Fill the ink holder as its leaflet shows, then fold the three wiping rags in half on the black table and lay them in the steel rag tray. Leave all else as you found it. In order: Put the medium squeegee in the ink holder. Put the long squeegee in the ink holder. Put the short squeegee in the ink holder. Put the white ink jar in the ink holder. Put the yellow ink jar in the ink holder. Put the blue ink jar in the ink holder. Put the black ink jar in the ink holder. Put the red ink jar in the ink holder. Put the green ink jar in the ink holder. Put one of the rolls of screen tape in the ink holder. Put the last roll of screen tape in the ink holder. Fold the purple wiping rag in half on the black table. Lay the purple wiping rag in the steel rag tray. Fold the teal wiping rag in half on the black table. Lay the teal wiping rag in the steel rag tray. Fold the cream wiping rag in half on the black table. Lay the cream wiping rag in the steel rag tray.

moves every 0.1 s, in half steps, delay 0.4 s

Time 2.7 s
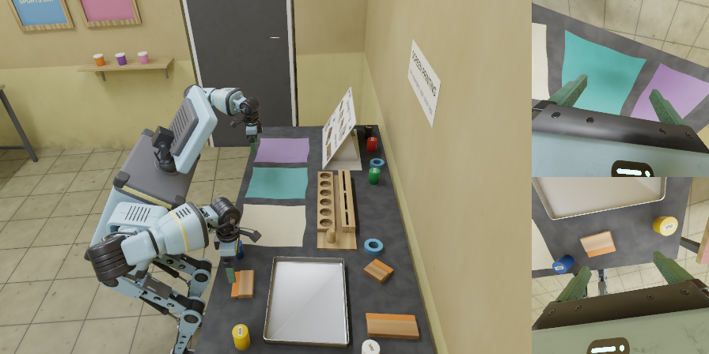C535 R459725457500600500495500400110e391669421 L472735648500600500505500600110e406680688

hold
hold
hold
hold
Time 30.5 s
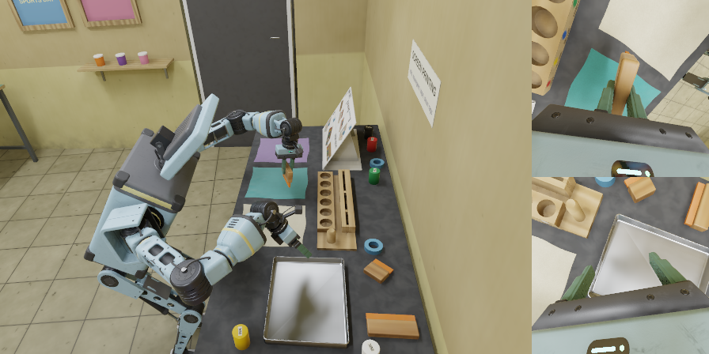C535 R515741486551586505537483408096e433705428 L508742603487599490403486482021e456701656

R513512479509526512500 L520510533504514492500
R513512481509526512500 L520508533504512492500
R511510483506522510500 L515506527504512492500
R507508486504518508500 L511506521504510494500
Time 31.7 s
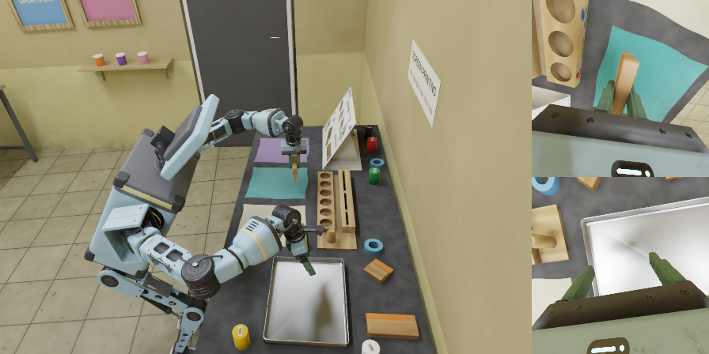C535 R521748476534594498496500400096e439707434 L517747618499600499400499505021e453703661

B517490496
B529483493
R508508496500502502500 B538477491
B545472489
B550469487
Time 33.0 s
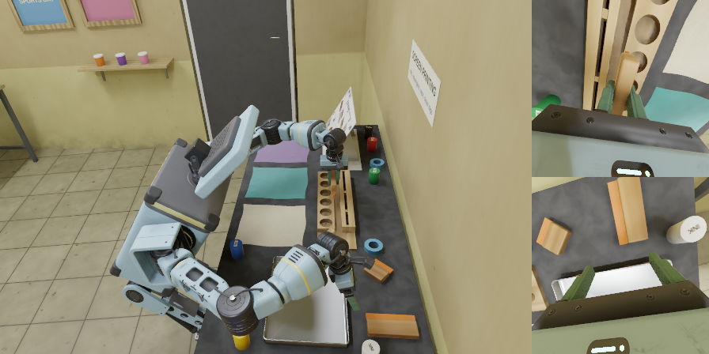C535 R553748438534594495488500401096e468707402 L559747581499600500401499512021e497703627

L494496503
hold
hold
hold
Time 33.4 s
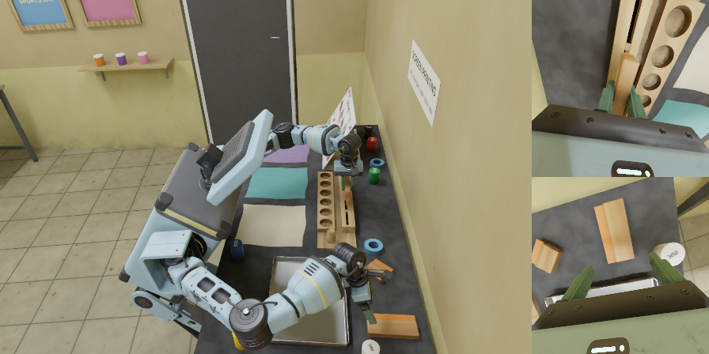C535 R560748429534594495487500401096e475707394 L569747571499600500401499514021e508703619

hold
hold
hold
L500504500
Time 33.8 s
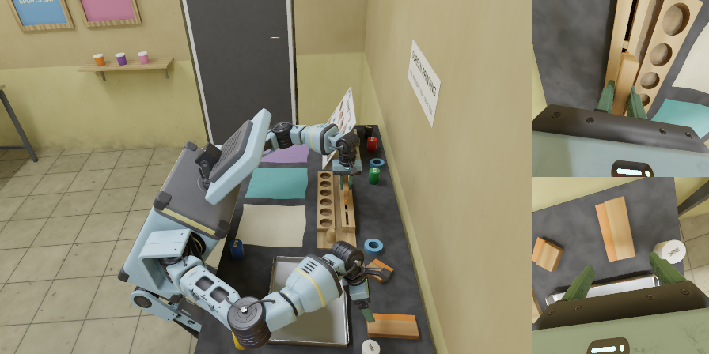C535 R559748430534594495487499401096e474707394 L567747572499600499401499514021e507703619

L500508500
L500512502
L502516502
L502518502
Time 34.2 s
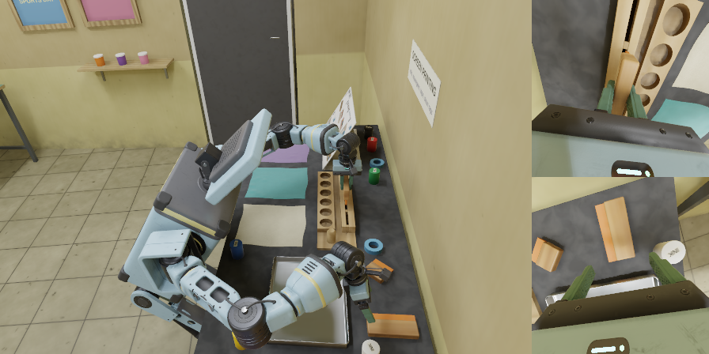C535 R559748430534594495487499401096e475707394 L567747572499600499401499514021e507703619

L502518502
L502512502
L500506502502498500500
hold
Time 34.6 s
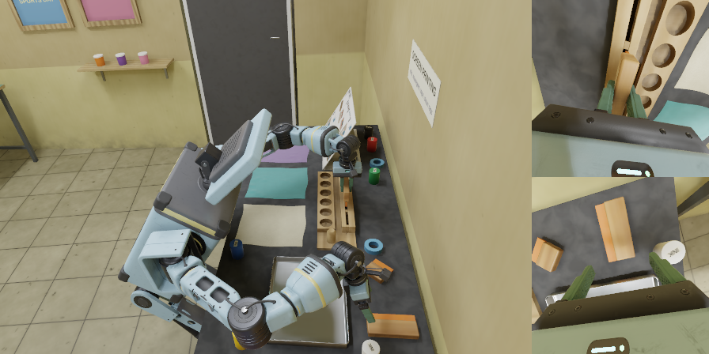C535 R559748430534594495487499401096e475707394 L568750572499600499401499514021e507704620

L500500498500500500500
hold
hold
hold
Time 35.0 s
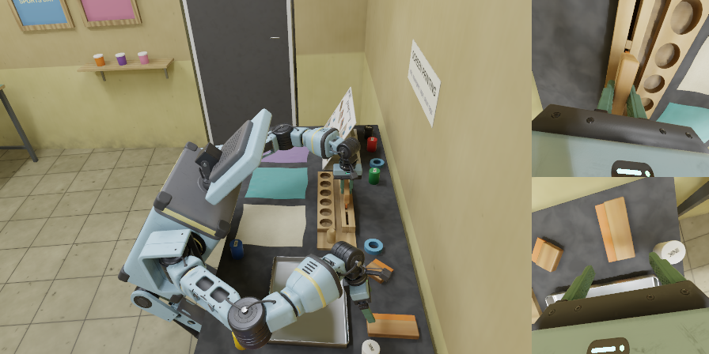C535 R559748430534594495487499401096e475707394 L568753572499600500401499513021e507705620

L500500498
L499502496
L499504496
hold
L500504500
L500506500
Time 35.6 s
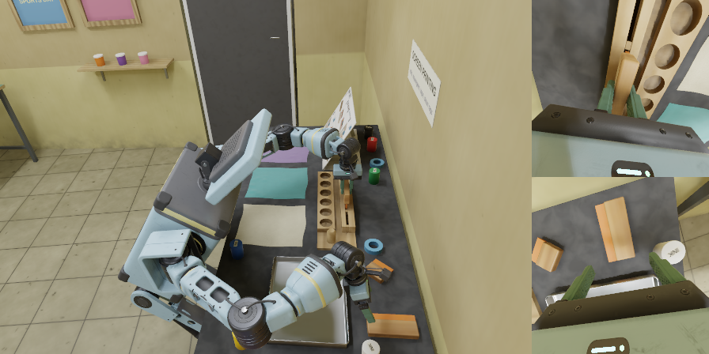C535 R559748430534594495487499401096e475707394 L568753572499600500401499513021e508705620

L500506500
L500506500
L500506500
L500506500
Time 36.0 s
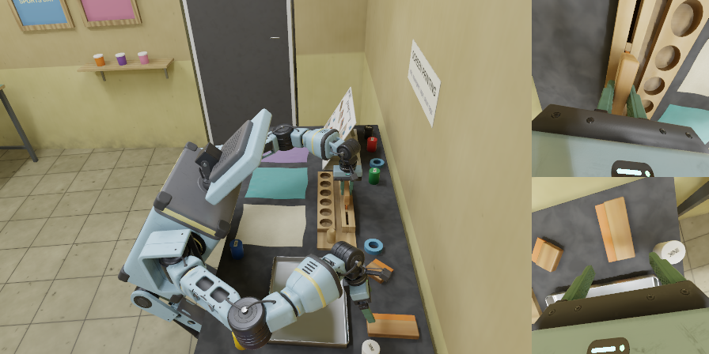C535 R559748430534594495487499401096e475707394 L568754571499600500401499513021e508706619

L500506500
L500508500
L500510500
L500510500
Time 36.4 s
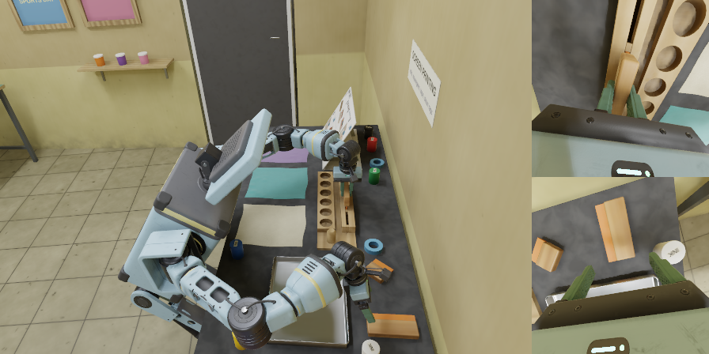C535 R559748430534594495487499401096e475707394 L568755571499600500401499513021e508707619

L500508500
L500508500
L500508500
L500508500
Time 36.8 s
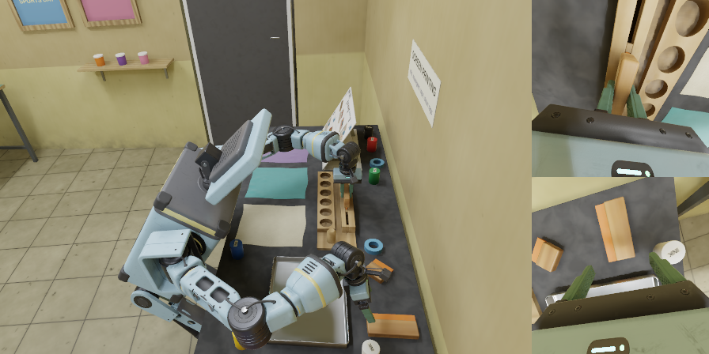C535 R559748430534594495487499401096e475707394 L568757571499600500401499513021e508707620

L500508500
L500508500
L500500500500500500500
hold
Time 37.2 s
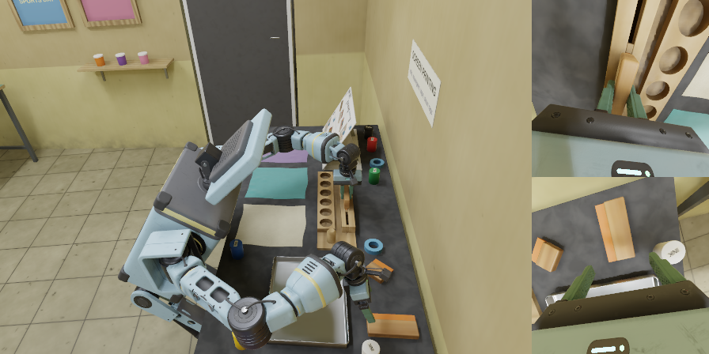C535 R559748430534594495487499401096e475707394 L568759571499600500401499513021e508708620

hold
hold
hold
hold
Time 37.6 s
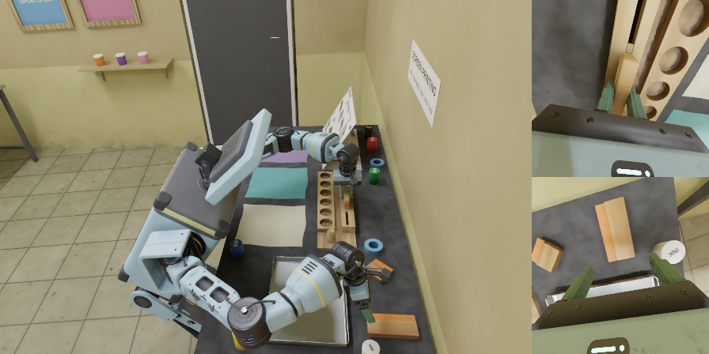C535 R559748430534594495487499401096e475707394 L568759571500600500401500513021e508709620

L500500500500500500524
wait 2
L498500500
hold
L500500500
hold
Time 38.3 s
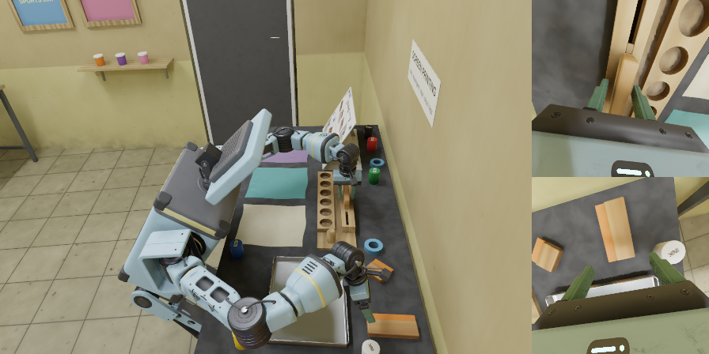C535 R559748430534594495487499401096e475707394 L568759571500600500401500513046e508709620

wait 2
R500502500 L500496500
R502504500 L500490500
R502510500 L500480500
R504514501 L500472500
R506518501 L500464500
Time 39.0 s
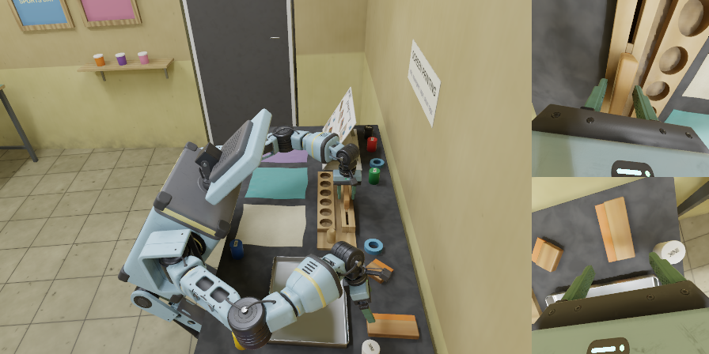C535 R559748430534594495487499401096e475707394 L568759571500600500401500513045e508709620

R508520499 L502458498
R508522499 L497454492500496502500
R508522501 L492456487499492504500
R508524503 L489460479497488508500
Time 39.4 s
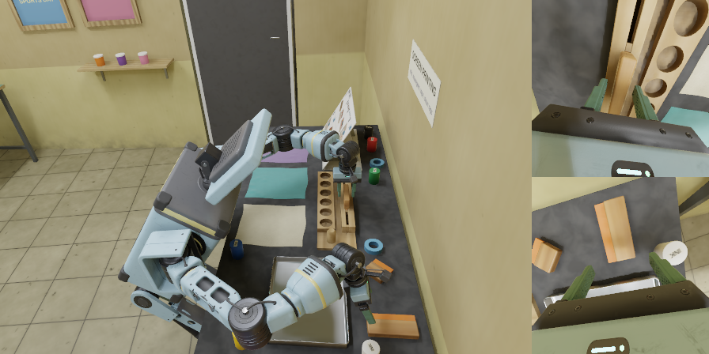C535 R560750430534594495487499401096e475708395 L568755572500600500401500513045e508707620

R508524503 L486462470495484511504
R508522501 L482464460495480511500
R506520499 L478466455494476513497
R506520499 L475468453494474515500
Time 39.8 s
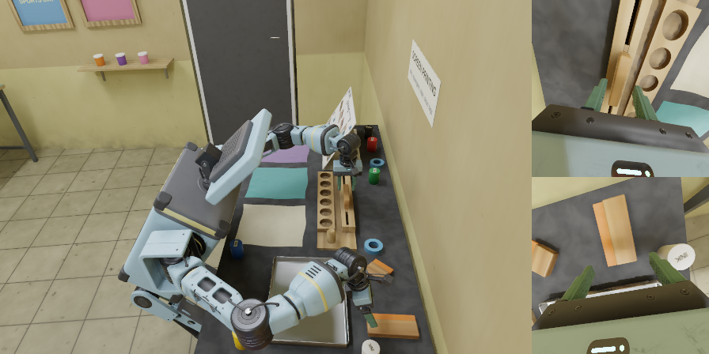C535 R562754430534594495487499401096e476710395 L567745570498600499401498510045e508703618

R504518501 L477466453492474517500
R504516501 L478466455492474517500
R504514499 L477466453494474515500
R502514500 L477466451494474515500
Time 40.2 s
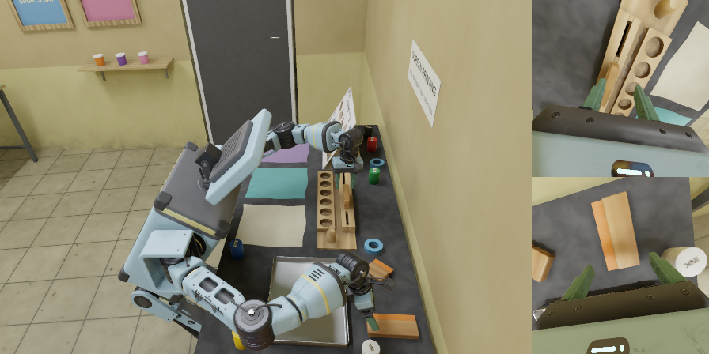C535 R563759430534594495487499401096e477712396 L563738562490599494401490496046e510700613

R502514500 L477468451492474515505e503482479
R504514499 L477468453492474515500e502486484
R504514501 L477466453492474515500e502488484
R502514502 L477466451492474515497e502490484
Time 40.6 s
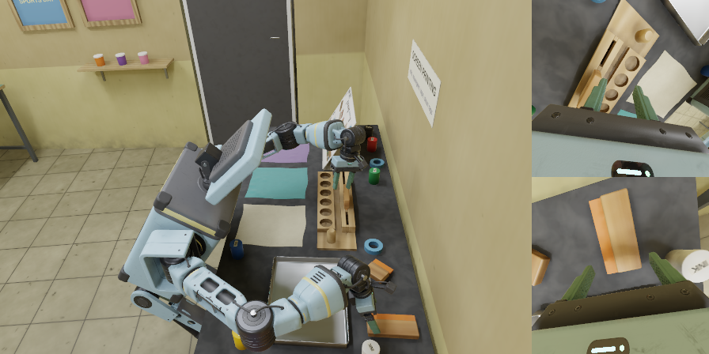C535 R565763430534594495487499401096e478714397 L558730551480597486406477477047e512697607

R502514500 L477466451492474515500
R502512500 L479466452492474515500
R502512500 L481468452492474515500
R502514500e502498502 L481468452494474515500
